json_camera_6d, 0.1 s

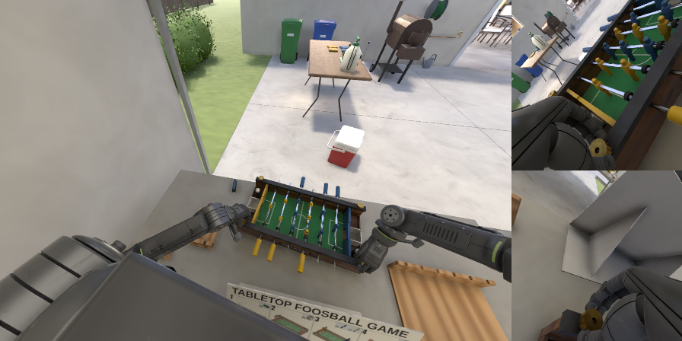R 368 318 581, 0 66 75, -65 57 -50, 20, tips 12 20 105, 20 51 106, 6 53 106, -8 34 55, -18 33 49. L -51 205 681, -1 66 75, -62 58 -53, 17, tips 14 -24 104, 19 -53 105, 5 -55 105, -8 -34 54, -18 -33 48. Base. Camera 746, 0 -66 -75
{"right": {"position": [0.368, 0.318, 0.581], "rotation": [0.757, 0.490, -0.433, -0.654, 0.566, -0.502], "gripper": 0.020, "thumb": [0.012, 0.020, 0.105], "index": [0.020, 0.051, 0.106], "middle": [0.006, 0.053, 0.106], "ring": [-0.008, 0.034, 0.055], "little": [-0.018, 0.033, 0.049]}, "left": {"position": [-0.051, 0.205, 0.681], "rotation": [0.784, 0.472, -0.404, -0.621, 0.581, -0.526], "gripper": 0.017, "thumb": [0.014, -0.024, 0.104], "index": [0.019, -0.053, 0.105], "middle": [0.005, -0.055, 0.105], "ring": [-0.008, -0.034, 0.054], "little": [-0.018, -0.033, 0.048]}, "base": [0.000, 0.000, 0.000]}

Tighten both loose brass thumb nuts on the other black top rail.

{"right": {"position": [0.369, 0.317, 0.582], "rotation": [0.417, 0.680, -0.603, -0.909, 0.312, -0.277], "gripper": 0.004, "thumb": [0.014, 0.034, 0.102], "index": [0.019, 0.043, 0.103], "middle": [0.005, 0.046, 0.103], "ring": [-0.008, 0.034, 0.052], "little": [-0.017, 0.033, 0.047]}, "left": {"position": [-0.052, 0.205, 0.681], "rotation": [0.302, 0.711, -0.635, -0.953, 0.223, -0.204], "gripper": 0.002, "thumb": [0.014, -0.037, 0.100], "index": [0.018, -0.048, 0.103], "middle": [0.005, -0.049, 0.102], "ring": [-0.008, -0.034, 0.052], "little": [-0.018, -0.033, 0.046]}, "base": [0.000, 0.000, 0.000]}
